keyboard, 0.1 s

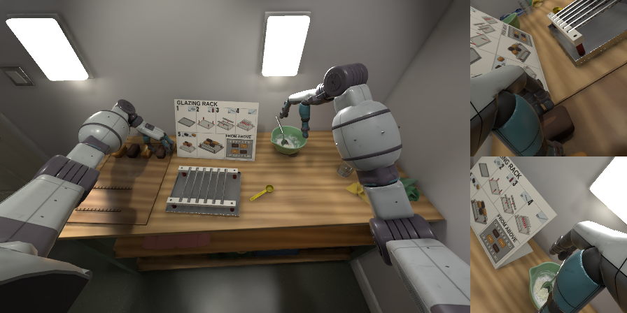R 239 444 599, 0 100 0, -43 0 90, 119, tips 21 -14 152, 30 130 154, 6 130 155. L -400 682 687, 0 100 -1, -100 0 3, 57, tips 21 -19 153, 34 -97 155, 9 -97 154. Base. Camera 726, 0 73 68, 100 0 0

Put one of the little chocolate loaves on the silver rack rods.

L> f1
